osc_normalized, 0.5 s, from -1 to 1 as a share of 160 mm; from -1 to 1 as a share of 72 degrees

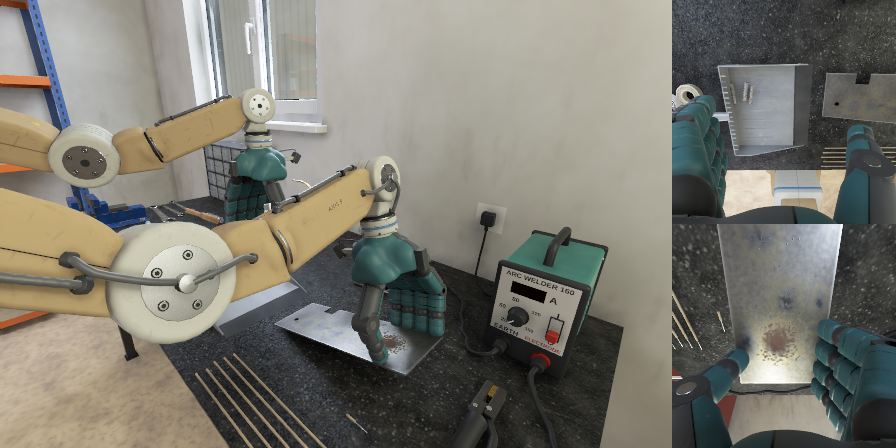R 676 -330 110, 2 -28 -96, 100 1 2, 83, tips 0 -59 180, 43 50 184, 14 50 184, -14 50 184, -43 50 184. L 674 70 213, 0 0 -100, 0 -100 0, 156, tips 0 97 180, 43 -93 183, 14 -93 183, -14 -93 183, -43 -93 183. Camera 275 -569 474, 67 66 -34, 70 -71 1

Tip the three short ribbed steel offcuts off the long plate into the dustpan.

[0.002, -0.101, -0.373, 0.169, 0.002, 0.001, 0.13, 0.000, 0.000, 0.000, 0.000, 0.000, 0.000, 0.000, 0.000, 0.000, 0.000, 0.000, 0.000, 0.000, 0.000, 0.000, 0.000, 0.000, 0.000, 0.000, 0.000, 0.000, -1.00, 0.000, 0.000, 0.000, 0.000, 0.000, 0.000, 0.000, 0.000, 0.000, 0.000, 0.000, 0.000, 0.000, 0.000, 0.000]
